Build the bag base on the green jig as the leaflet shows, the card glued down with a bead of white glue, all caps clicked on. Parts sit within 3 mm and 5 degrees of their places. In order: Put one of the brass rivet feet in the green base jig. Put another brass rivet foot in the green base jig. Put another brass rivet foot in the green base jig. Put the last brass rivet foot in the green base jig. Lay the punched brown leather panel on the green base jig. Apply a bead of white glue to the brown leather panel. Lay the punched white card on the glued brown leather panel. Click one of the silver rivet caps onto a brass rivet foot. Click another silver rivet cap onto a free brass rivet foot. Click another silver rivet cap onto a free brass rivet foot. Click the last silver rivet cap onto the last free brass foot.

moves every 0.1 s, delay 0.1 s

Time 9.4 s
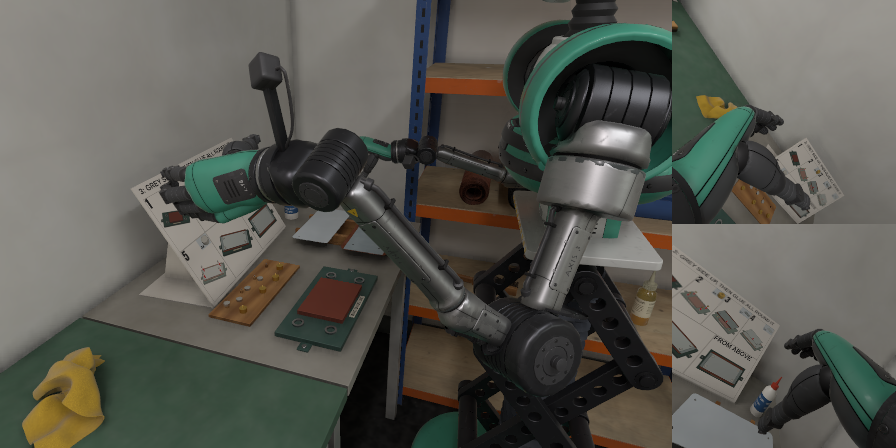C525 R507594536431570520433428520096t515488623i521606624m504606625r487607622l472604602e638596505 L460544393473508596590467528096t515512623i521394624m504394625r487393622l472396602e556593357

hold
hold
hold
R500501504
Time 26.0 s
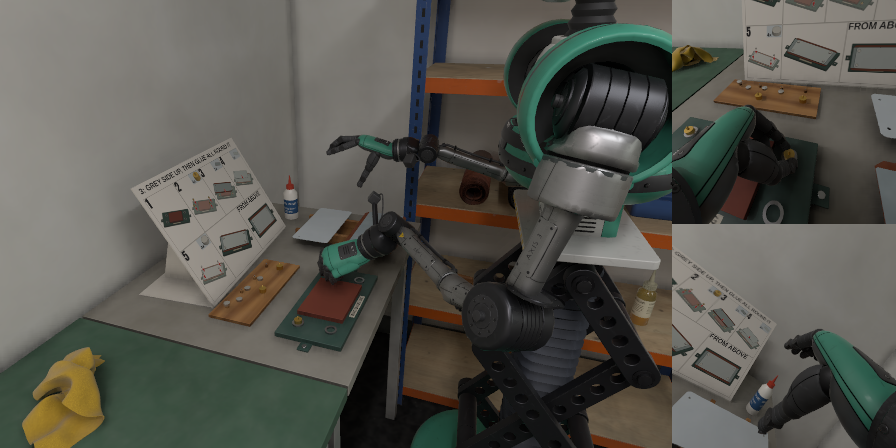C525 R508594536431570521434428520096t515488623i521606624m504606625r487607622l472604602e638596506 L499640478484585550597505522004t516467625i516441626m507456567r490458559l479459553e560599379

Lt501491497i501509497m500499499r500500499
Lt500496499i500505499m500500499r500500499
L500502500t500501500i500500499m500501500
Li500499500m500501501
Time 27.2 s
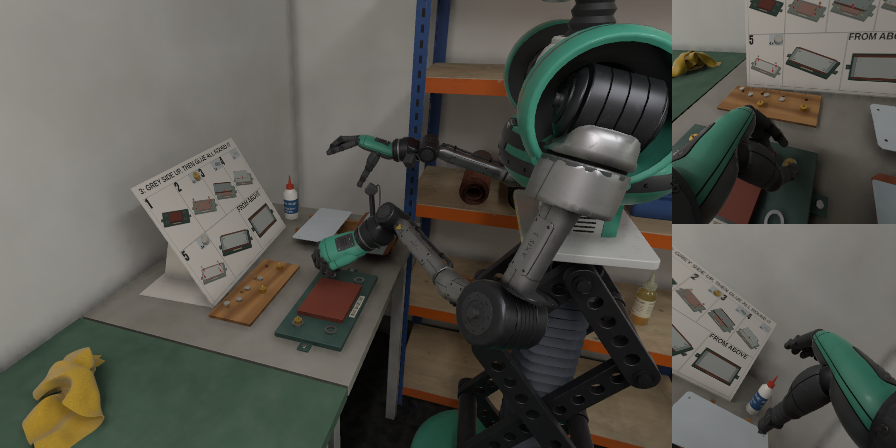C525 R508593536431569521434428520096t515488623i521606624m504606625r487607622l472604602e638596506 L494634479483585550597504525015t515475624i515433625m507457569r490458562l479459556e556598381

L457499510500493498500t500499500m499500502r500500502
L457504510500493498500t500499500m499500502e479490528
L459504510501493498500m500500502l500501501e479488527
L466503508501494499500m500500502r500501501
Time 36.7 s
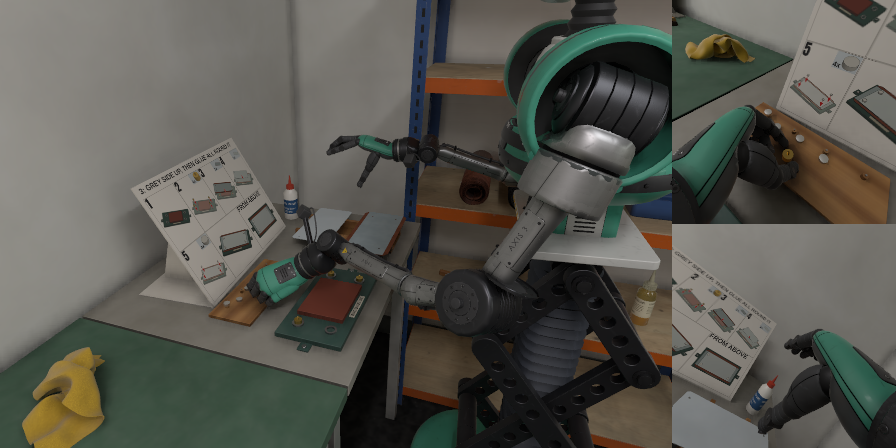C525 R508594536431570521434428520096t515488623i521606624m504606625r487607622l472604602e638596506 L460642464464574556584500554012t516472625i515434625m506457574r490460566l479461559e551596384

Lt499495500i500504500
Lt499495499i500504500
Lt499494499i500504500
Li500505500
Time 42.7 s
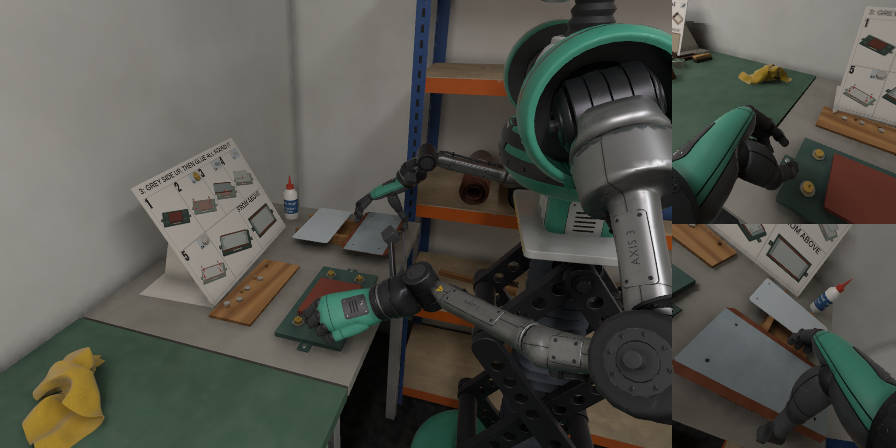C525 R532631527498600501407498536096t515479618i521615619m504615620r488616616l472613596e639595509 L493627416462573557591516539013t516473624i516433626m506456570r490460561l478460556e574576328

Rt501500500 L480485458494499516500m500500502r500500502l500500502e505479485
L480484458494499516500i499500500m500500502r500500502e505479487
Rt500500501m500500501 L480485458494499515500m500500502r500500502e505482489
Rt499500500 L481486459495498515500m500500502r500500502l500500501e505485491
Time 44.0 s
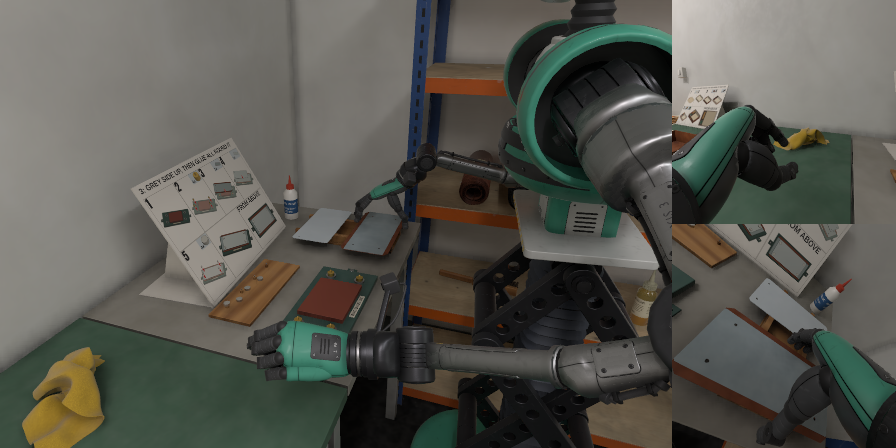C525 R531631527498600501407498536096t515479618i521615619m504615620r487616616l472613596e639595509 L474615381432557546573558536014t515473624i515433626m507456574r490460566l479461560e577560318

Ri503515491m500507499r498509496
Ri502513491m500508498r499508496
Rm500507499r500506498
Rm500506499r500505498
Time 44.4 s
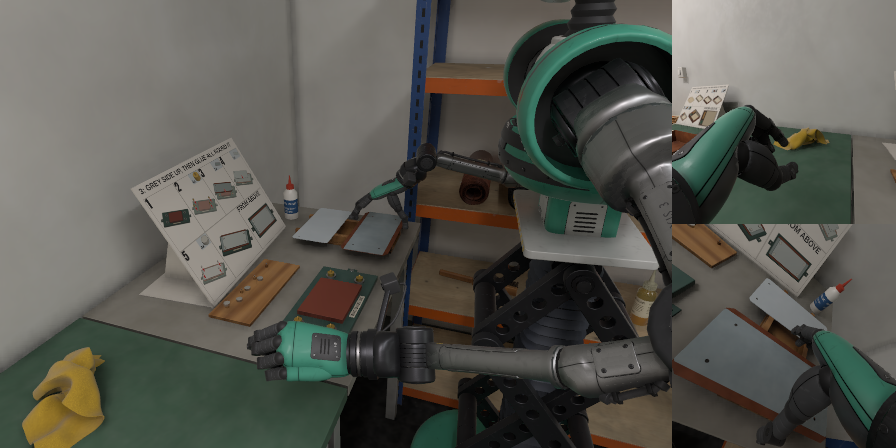C525 R531631527498600501407498536096t515479618i525632609m504626620r485628611l472613596e639595509 L474615381432557546573558536014t515473624i515433626m507456574r490460566l479461560e577560318

Rm500506498r500504498
Rm500506498
hold
hold
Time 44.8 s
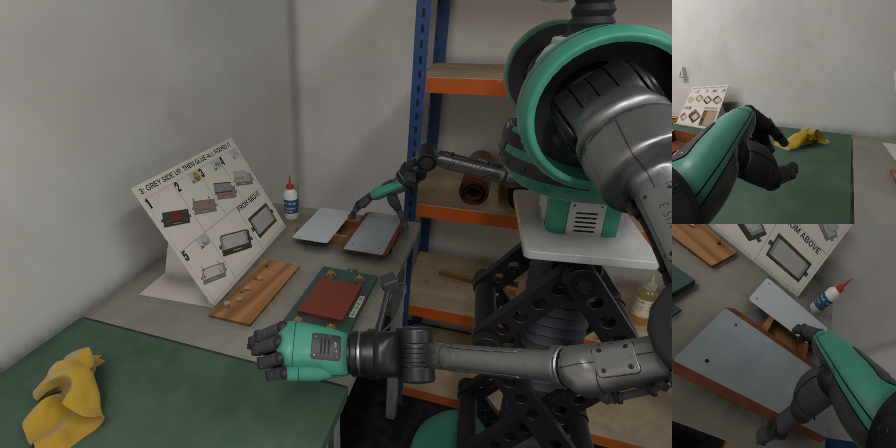C525 R531631527498600501407498536096t515479617i525632608m504633618r485632609l472613596e639595509 L474615381432557546573558536014t515473624i515433626m507456574r490460566l479461560e577560318

R497505499500499500500
R494511498
R494514499500499501500
R495514499500499501500
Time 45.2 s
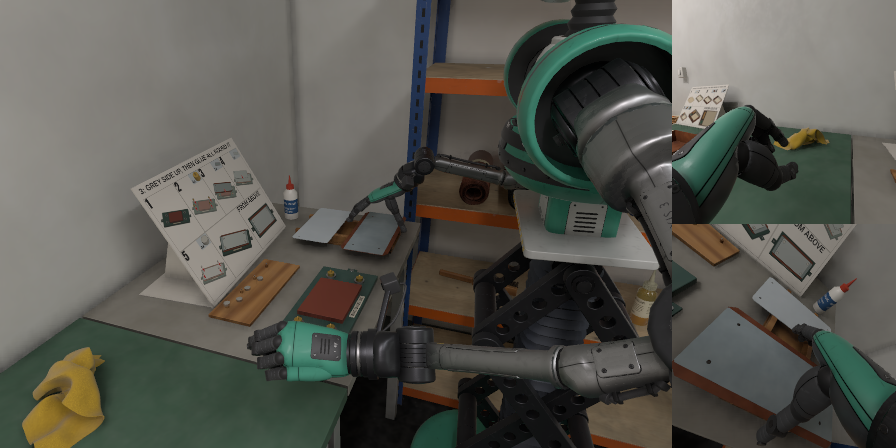C525 R529635527497600501406497535096t515479618i525632608m504634617r485632609l472613596e638596509 L474615381432557546573558536014t515473624i515433626m507456574r490460566l479461560e577560318

R497513499
R499511500
R500507500
hold
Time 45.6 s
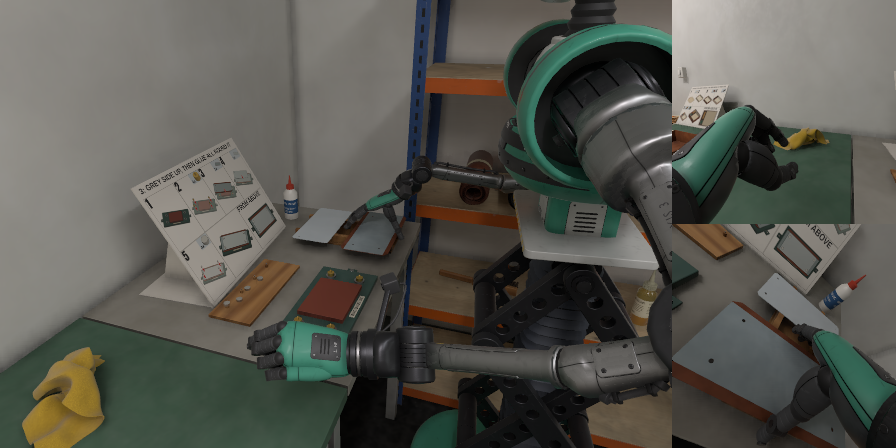C525 R529640527497600501406497534096t515479617i525632608m504634617r485632609l472613596e637596508 L474615381432557546573558536014t515473624i515433626m507456574r490460566l479461560e577560318

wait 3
R500500501
hold
R500499501
R500499501
hold
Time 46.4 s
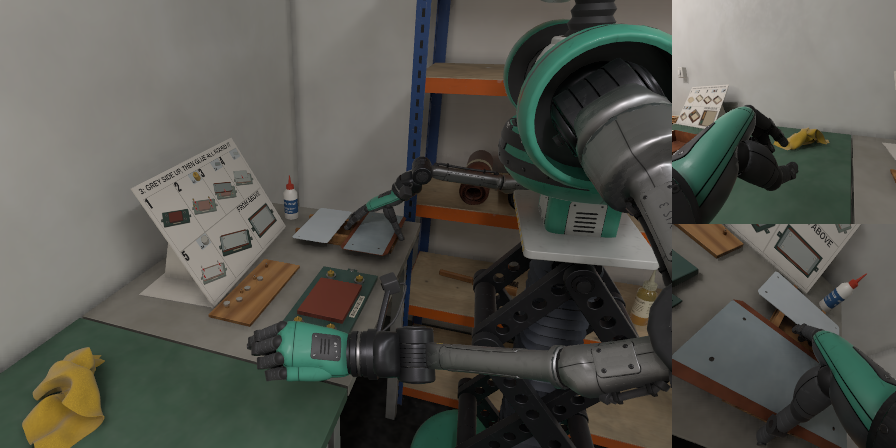C525 R529640527497600501406497534096t515479617i525632608m504634617r485632609l472613596e637596508 L474615381432557546573558536014t515473624i515433626m507456574r490460566l479461560e577560318

hold
Ri499498502m500495503r501495503
Ri498498501
Ri498495503m500495503r500495503
Ri500495503m499495502r499495503
Ri501495503m499494502r499495503
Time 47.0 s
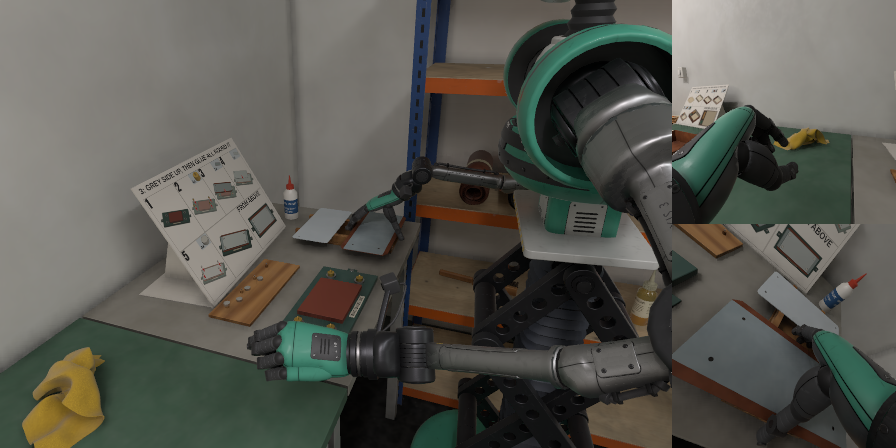C525 R529640527497600501406497534096t515479617i523629611m504628621r485627612l472613596e637596508 L474615381432557546573558536014t515473624i515433626m507456574r490460566l479461560e577560318

Ri501495503m500494502r500495503
Ri500495503m500494502r500495503
Ri499495503m500494502r500495503
Ri499495503m500494502r500495503
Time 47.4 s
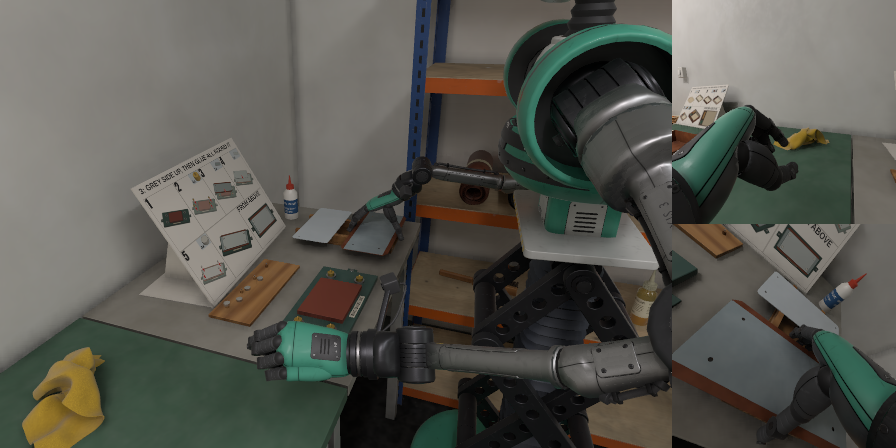C525 R529640527497600501406497534096t515479618i524623614m503622623r485622615l472613596e637596508 L474615381432557546573558536014t515473624i515433626m507456574r490460566l479461560e577560318

Ri499495502m500494502r500495502
Ri500495503m500494502r500495502
Ri500495503m500494502
Rt500502501i500495502m500494501r500498501
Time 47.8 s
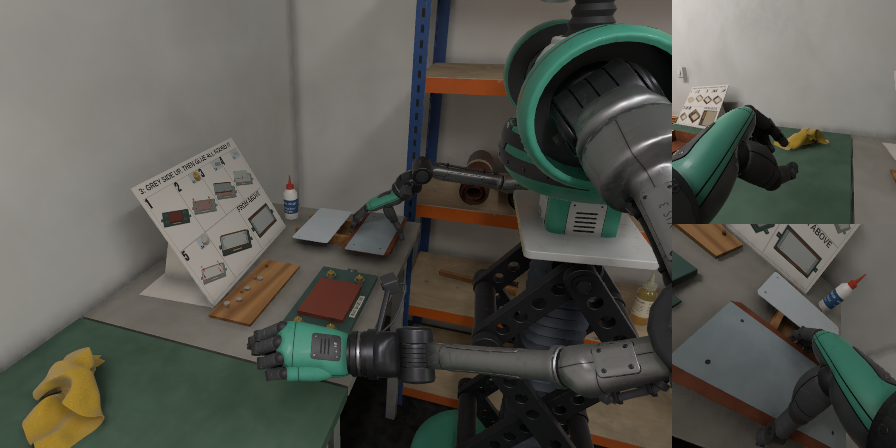C525 R529640527497600501406497534096t515477617i523618617m503616625r485617618l471613596e637596508 L474615381432557546573558536014t515473624i515433626m507456574r490460566l479461560e577560318

Rm501494502r500499501
hold
hold
hold
hold
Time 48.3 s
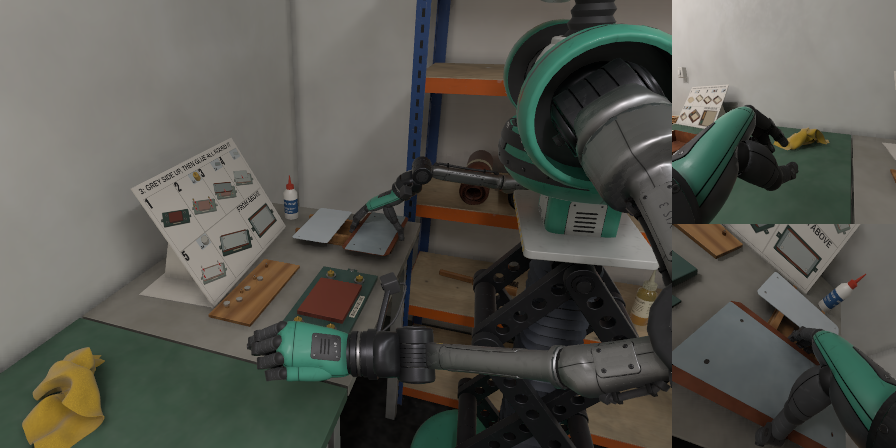C525 R529640527497600501406497534096t516478617i523617617m504614625r485617618l471613596e637596508 L474615381432557546573558536014t515473624i515433626m507456574r490460566l479461560e577560318

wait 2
R500497500
R500492500
R500488500
R500488500r500498501
R499491500r500497501
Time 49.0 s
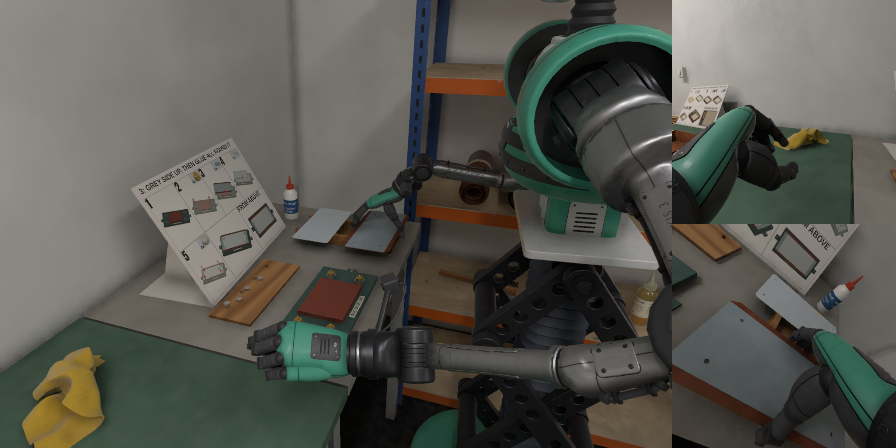C525 R529637527497600501406497534096t516478617i523617617m504614625r485617619l471613596e637596509 L474615381432557546573558536014t515473624i515433626m507456574r490460566l479461560e577560318

hold
hold
hold
R496499491
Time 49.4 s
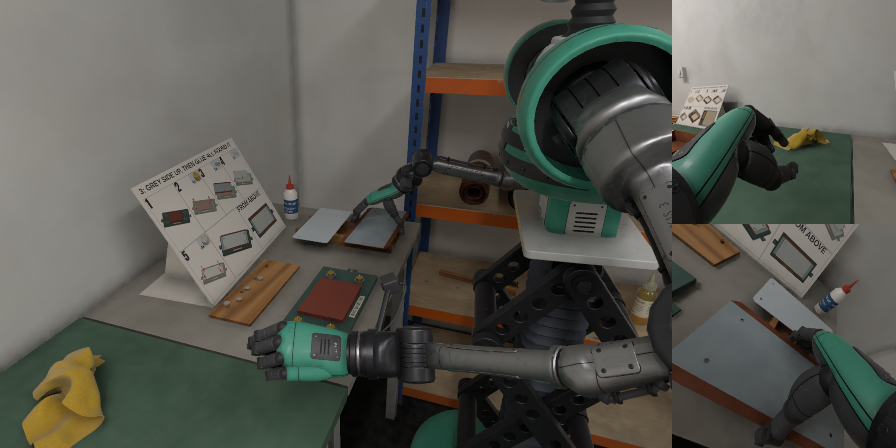C525 R529635527497600501406497534096t516478617i523616617m504614626r485615619l471613596e637596509 L474615381432557546573558536014t515473624i515433626m507456574r490460566l479461560e577560318

R492500481
R487500471501499500500
R484501463
R481500456
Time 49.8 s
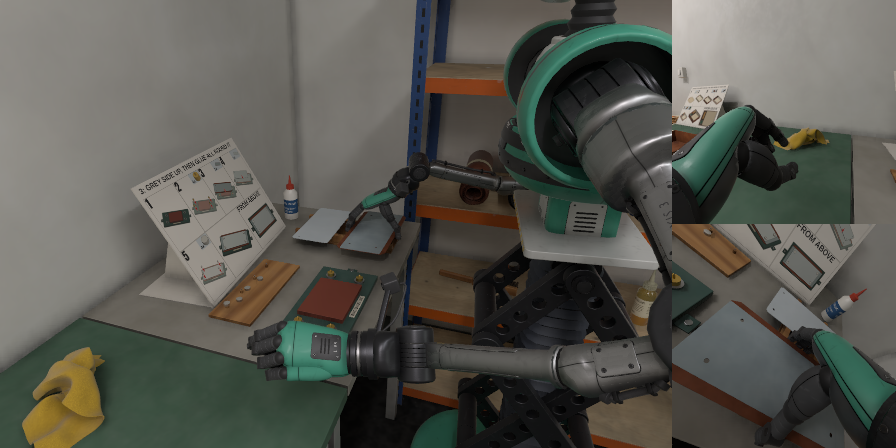C525 R523635516497600501406497533096t516478617i523616617m504614626r485615619l471613596e632599504 L474615381432557546573558536014t515473624i515433626m507456574r490460566l479461560e577560318

R479500453e479507490
R478500452e476504501
R479500453501499500500e473503502
R479500453e471503500
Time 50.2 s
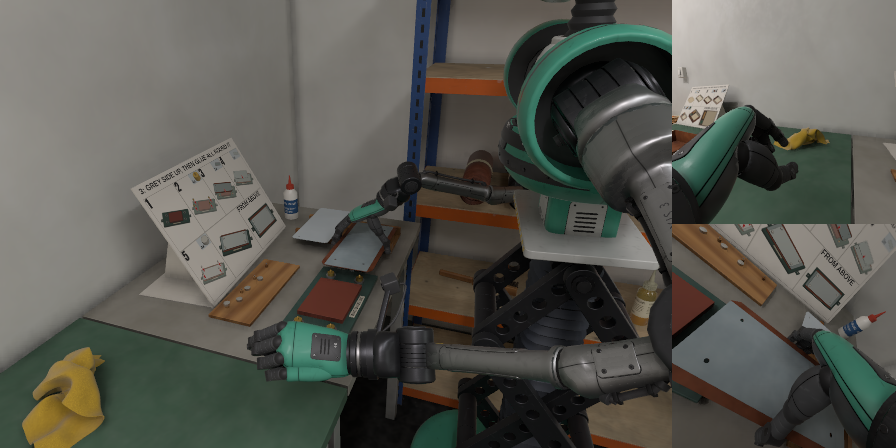C525 R514635496497600502406497533096t516478617i523616617m504614626r485615619l471613596e622601502 L474615381432557546573558536014t515473624i515433626m507456574r490460566l479461560e577560318

R479500452e468502500
R479500452e464500502
R479500453e461498504
R481500459500499501500e462496503
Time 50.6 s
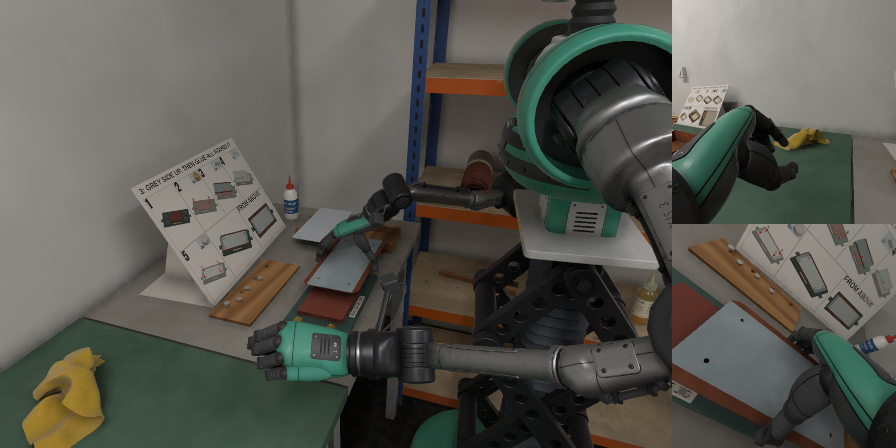C525 R504635475497600502406497533096t516478617i523616617m504614626r485615619l471613596e606601502 L474615381432557546573558536014t515473624i515433626m507456574r490460566l479461560e577560318

R484499466e466494502
R489499474500500500500e473494502
R493499482e479494502
R496500491e489497502
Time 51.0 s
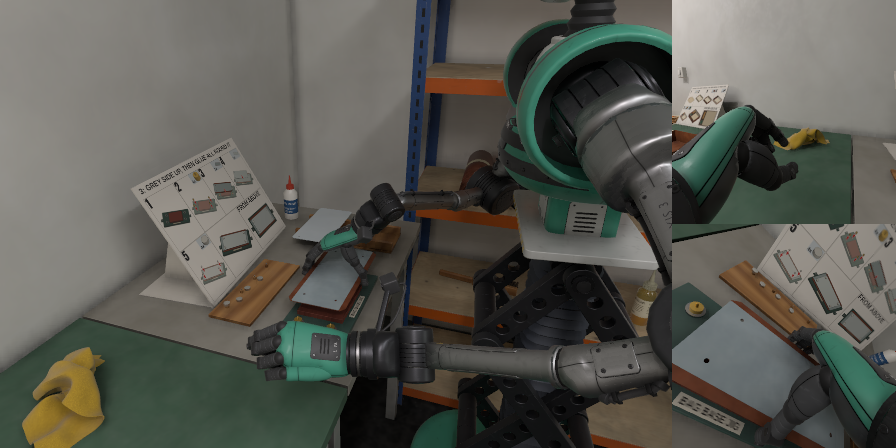C525 R499635464497600503405496532096t516478617i523616617m504614626r485615619l471613596e594599503 L474615381432557546573558536014t515473624i515433626m507456574r490460566l479461560e577560318

hold
hold
R500499500
R500499498
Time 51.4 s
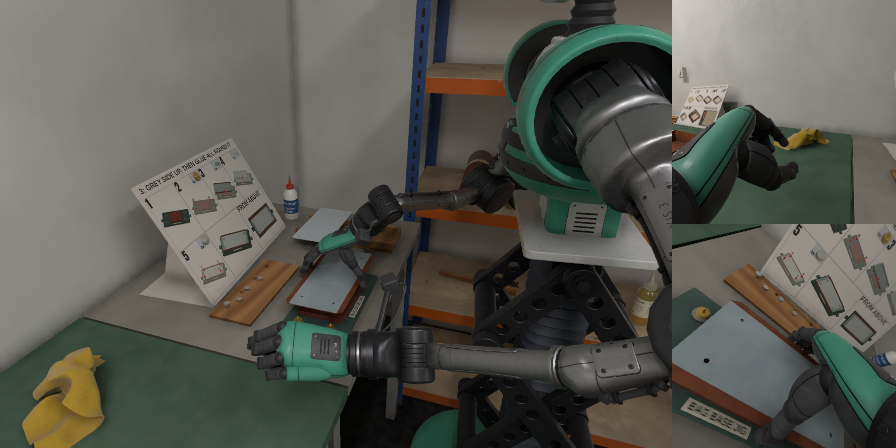C525 R498635463497600503405496532096t516478617i523616617m504614626r485615619l471613596e593598504 L474615381432557546573558536014t515473624i515433626m507456574r490460566l479461560e577560318

R499500491
R498502483500499501500
R498503478
R498502477499500502500
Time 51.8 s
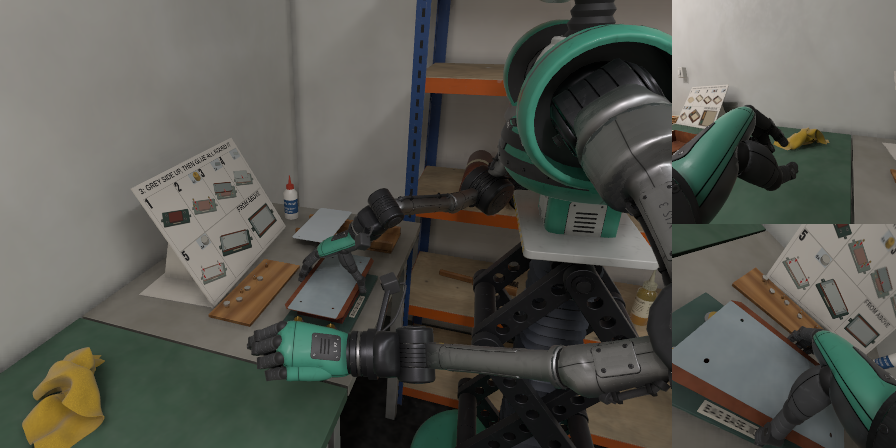C525 R498636457496600503405495531096t516478617i523616617m504614626r485615619l471613596e591599500 L474615381432557546573558536014t515473624i515433626m507456574r490460566l479461560e577560318

R499503482
R499504489
R499504495500499500500
R500505499
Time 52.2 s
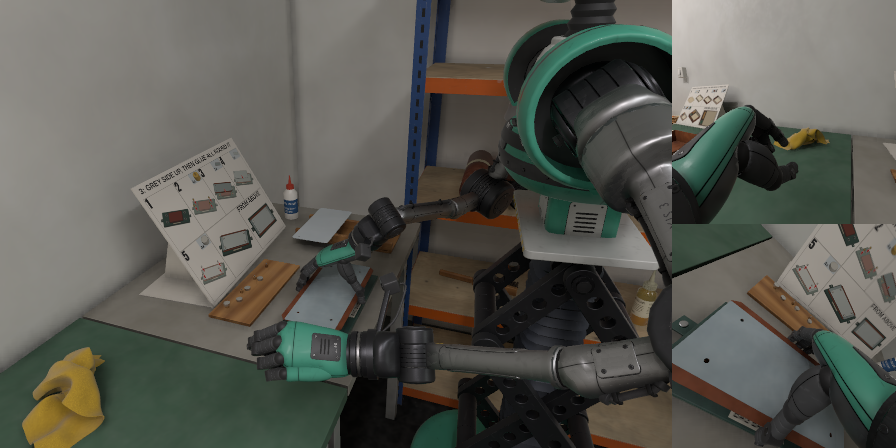C525 R497638451495600502405494531096t516478617i523616617m504614626r485615619l471613596e590599496 L474615381432557546573558536014t515473624i515433626m507456574r490460566l479461560e577560318

R501506500
R501505500
R500503500
hold
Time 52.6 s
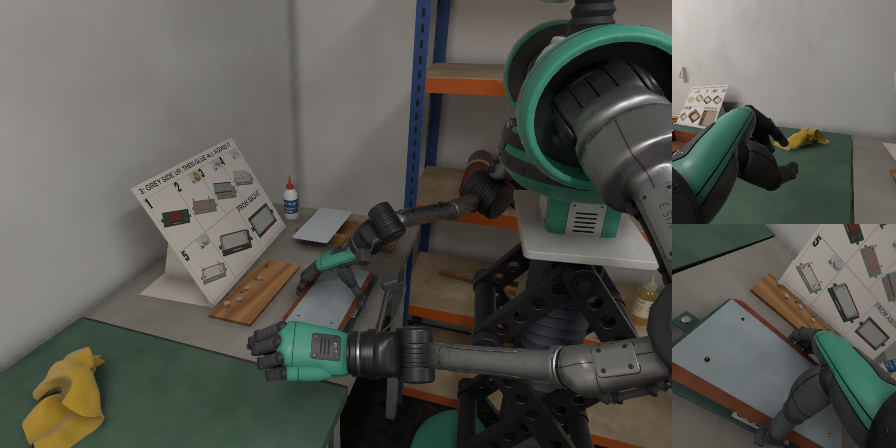C525 R497640451495600502405494531096t516478617i523616617m504614626r485615619l471613596e591599496 L474615381432557546573558536014t515473624i515433626m507456574r490460566l479461560e577560318

hold
hold
Rt499501500i500498501m500498501r500499500
R500501501t500499500i500500501m500500501r500500501
Ri500501499m500501499r500501499l500501499
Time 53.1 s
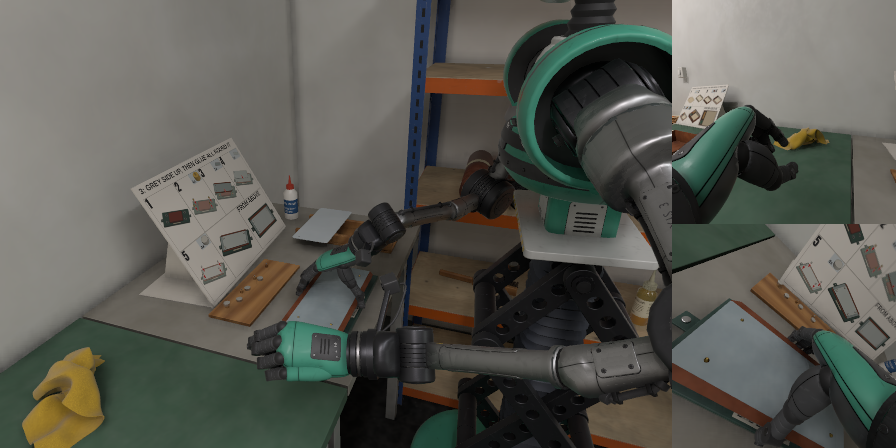C525 R497640451495600502405494531096t517478617i523617617m504614626r485615619l471613596e591599496 L474615381432557546573558536014t515473624i515433626m507456574r490460566l479461560e577560318

R500500500t500498499i500502499m500501499r500502499l500502498
R500499500t503498498i500502497m500502498r500502498l500503497
Rt501497497i500503497m500503498r500503498l500504496
R500498500t496493495i499509493m500509492r501507494l499508493
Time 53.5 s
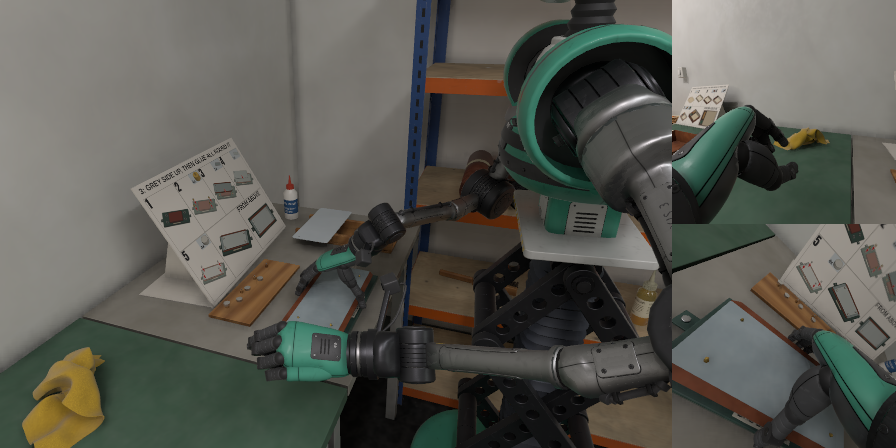C525 R497640451495600502405494531096t518475616i523619616m504617624r485618617l472613596e591599496 L474615381432557546573558536014t515473624i515433626m507456574r490460566l479461560e577560318

R500495500t497493495i499509494m500513488r501510491l499507494
R500486500t498496497i499505496m500509490r501507492l499504496
R500478500i499500500m500503495l499504496
R500476500m500499499r501500499
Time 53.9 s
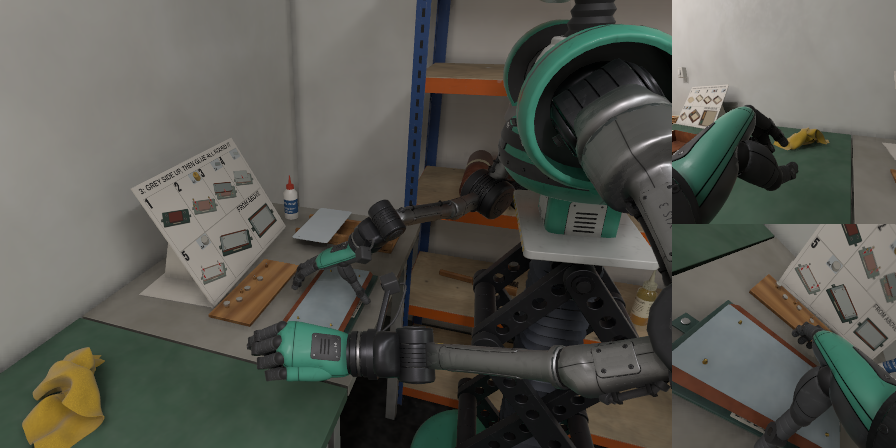C525 R497637451495600502405494531096t515468611i522627610m503628614r486626609l471619590e591599496 L474615381432557546573558536014t515473624i515433626m507456574r490460566l479461560e577560318

R500478500e494497501
R500487500e495498502
R500496500m500499500
hold
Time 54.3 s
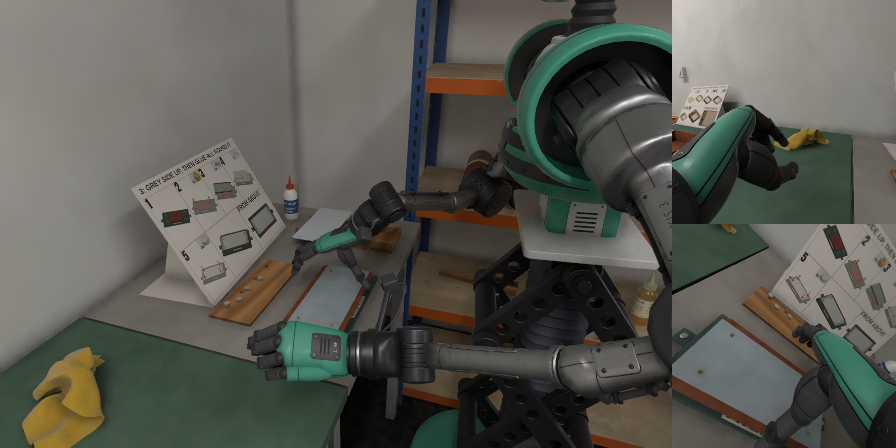C525 R497629451495600502405494531096t515468611i521626610m504627612r487626608l470622587e589598497 L474615381432557546573558536014t515473624i515433626m507456574r490460566l479461560e577560318

hold
Ri500499501
Rt500502501i500497503m501499500r500498501
Rt502507506i501491508m501494505r500480507l501493507
Rt502513509i502485511m502488509r500435498l503460519
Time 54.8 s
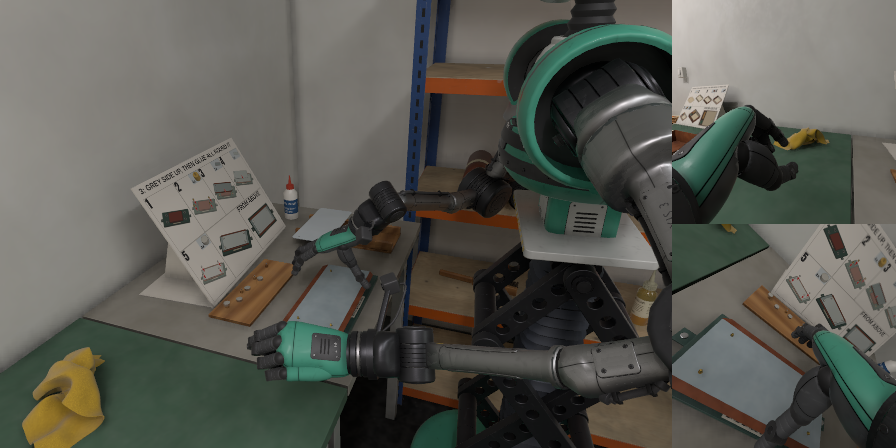C525 R497629451495600502405494531096t516470613i522623614m504624614r487621611l470620589e589598497 L474615381432557546573558536014t515473624i515433626m507456574r490460566l479461560e577560318

Rt498517510i502484510m502484511r502422473l507427503
R500499500t500513507i501488506m502486508r503440455l508428469
Rl505458456
Rt500503501r501495483l501490470
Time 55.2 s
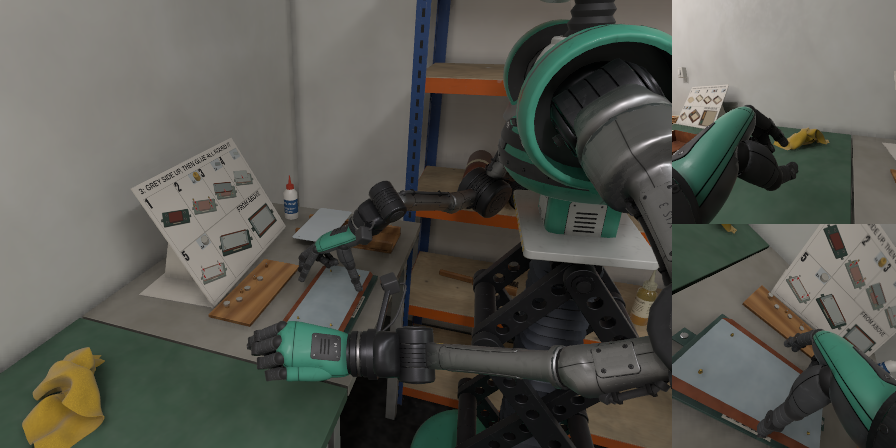C525 R497629451495600502405494531096t515486622i523607624m506609624r489542579l478542581e589598497 L474615381432557546573558536014t515473624i515433626m507456574r490460566l479461560e577560318

Rl500499491
R500499502t499503501i500493501m500496500r500500495l501500495
R502493511499501501500t499508501i500487501m500491500
R504486522499502501500t500513501i500485501m500487500
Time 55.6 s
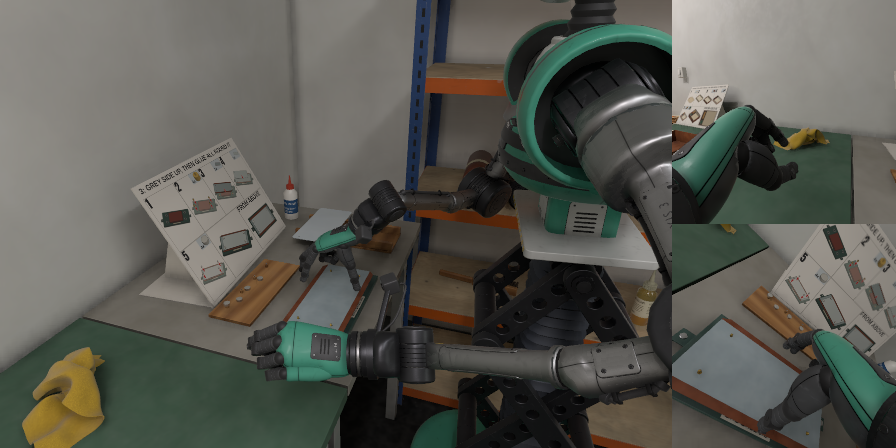C525 R497627453494600502405494531095t515491624i523599625m507603625r490540567l479539560e589598498 L474615381432557546573558536014t515473624i515433626m507456574r490460566l479461560e577560318

R507479533498502501500t500514500i500488500m500487500e507498528
R508474541498502502500t500512500i500494500m500488500e510496535
R509472546497503502500t500506500i500496500m500495500e514496534
R509471547497503502500t500504500m500499500
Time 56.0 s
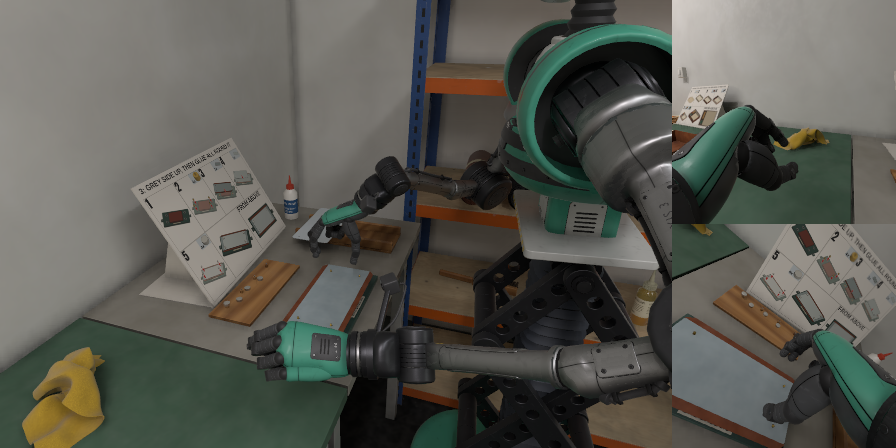C525 R501617469491600499407492535067t515506624i523587625m507588625r490540567l479539559e594597510 L474615381432557546573558536014t515473624i515433626m507456574r490460566l479461560e577560318

R509470547497503502500t500501500m500499500
R509470547498502502500m500498500
R509472548498503502500
R507474549497503502500
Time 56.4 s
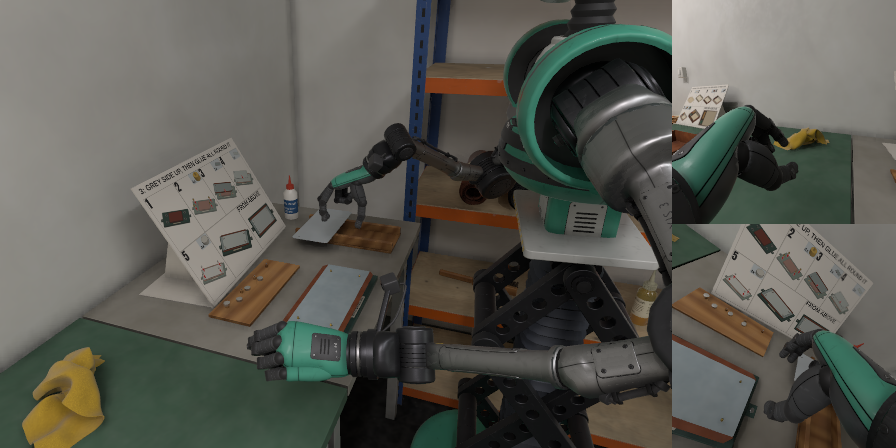C525 R505605489488599495408490539065t515507624i523586625m506587625r490540567l479539559e602594522 L474615381432557546573558536014t515473624i515433626m507456574r490460566l479461560e577560318

R503480551496503502500
R498486552496504503500
R495494549493507506500e520492516
R492501546490511508500e522496508
